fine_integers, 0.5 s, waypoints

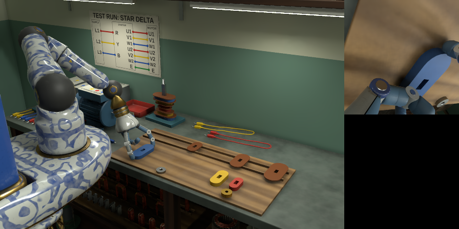R 383 5 11, 0 -40 -92, 0 -92 40, 92, tips 0 27 99, 59 31 146, -60 33 146. Base. Camera -528 -857 693, 73 55 -39, 59 -81 -3
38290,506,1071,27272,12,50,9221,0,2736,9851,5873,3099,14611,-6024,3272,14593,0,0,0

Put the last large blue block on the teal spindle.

38502,636,3273,27273,249,105,7721,0,2723,9883,4199,2820,14618,-4043,2978,14710,2,-8,1
